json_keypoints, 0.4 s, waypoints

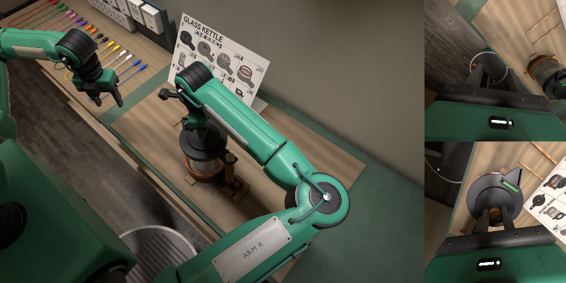R 507 -8 239, 0 0 -100, 79 61 0, 29. L 386 271 272, 0 -1 -100, 59 -81 1, 59. Base. Camera 217 -350 916, 35 37 -86, 65 -75 -6
{"right": {"points": [507.3, -7.5, 358.9, 487.9, -22.5, 239.0, 526.3, 7.3, 238.9]}, "left": {"points": [385.5, 272.0, 392.4, 409.0, 238.9, 272.7, 362.3, 302.9, 272.0]}, "base": [0.0, 0.0, 0.000]}

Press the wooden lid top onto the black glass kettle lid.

{"right": {"points": [506.7, -7.1, 356.9, 490.3, -20.8, 236.9, 523.9, 5.6, 236.9]}, "left": {"points": [384.4, 269.9, 392.7, 409.0, 238.1, 272.9, 362.2, 302.0, 272.5]}, "base": [0.1, 0.0, 0.000]}
